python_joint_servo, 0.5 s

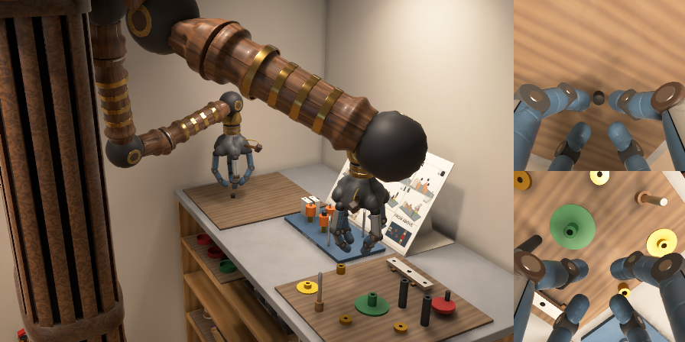R joints 59 69 -114 115 60 -79 -27, 540 -235 161, 0 0 -100, 0 100 0, 40, tips 0 -30 179, 30 0 179, 0 30 179, -30 0 179. L joints 87 13 -69 100 13 -105 60, 523 467 72, 0 0 -100, -26 -96 0, 34, tips 0 27 178, 26 0 179, 0 -27 179, -27 0 179. Torso joints 604. Base. Camera -222 -1219 826, 41 83 -36, 89 -45 -1
right.servo_j([1.034, 1.208, -1.991, 2.004, 1.055, -1.371, -0.470])
right.gripper.move(0.040)
right.move_thumb(0.000, -0.030, 0.179)
right.move_index(0.030, 0.000, 0.179)
right.move_middle(0.000, 0.030, 0.179)
right.move_ring(-0.030, 0.000, 0.179)
left.servo_j([1.518, 0.230, -1.213, 1.754, 0.228, -1.825, 1.048])
left.gripper.move(0.034)
left.move_thumb(0.000, 0.027, 0.178)
left.move_index(0.026, 0.000, 0.179)
left.move_middle(0.000, -0.027, 0.179)
left.move_ring(-0.027, 0.000, 0.179)
torso.move(0.604)
base.move(0.000, 0.000, 0.000)

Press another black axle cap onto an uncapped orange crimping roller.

right.gripper.move(0.039)
right.move_index(0.029, 0.000, 0.179)
right.move_middle(0.000, 0.029, 0.179)
right.move_ring(-0.029, 0.000, 0.179)
left.servo_j([1.523, 0.225, -1.212, 1.737, 0.216, -1.805, 1.036])
left.move_index(0.026, 0.000, 0.178)
left.move_middle(0.000, -0.028, 0.178)
left.move_ring(-0.026, 0.000, 0.178)
